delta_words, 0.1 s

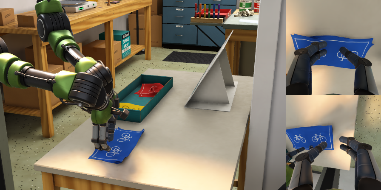R -115 537 1091, 7 98 20, -32 21 -93, 32, tips 0 -25 145, 12 24 147, -12 24 147. L -125 584 1247, 0 100 1, 33 -1 95, 32, tips 0 25 145, 12 -24 146, -12 -24 146. Base. Camera 621, 0 34 94, 100 1 0

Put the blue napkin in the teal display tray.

R right 0 open 1t500500500m500500500 L down 5 open 1t500500500i500500500m500500500 B500500500
